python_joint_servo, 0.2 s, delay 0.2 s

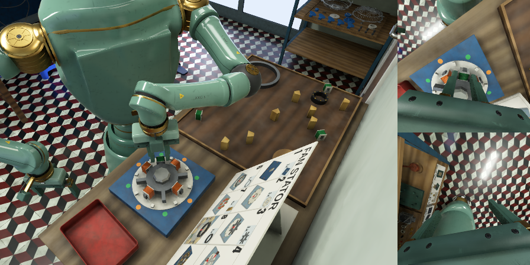R joints 75 83 -122 133 -158 63 -99, 247 -350 664, 0 0 -100, -50 -87 0, 110. L joints 88 6 -76 101 126 -133 -60, 431 -31 887, 0 0 -100, 34 94 0, 30. Torso joints 225. Base. Camera 863 -155 1491, -57 33 -75, 48 88 1
right.servo_j([1.317, 1.445, -2.125, 2.322, -2.755, 1.104, -1.720])
right.gripper.move(0.110)
left.servo_j([1.536, 0.113, -1.318, 1.763, 2.197, -2.320, -1.053])
left.gripper.move(0.030)
torso.move(0.225)
base.move(0.000, 0.000, 0.000)

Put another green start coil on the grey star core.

left.servo_j([1.599, 0.112, -1.317, 1.760, 2.261, -2.319, -1.040])
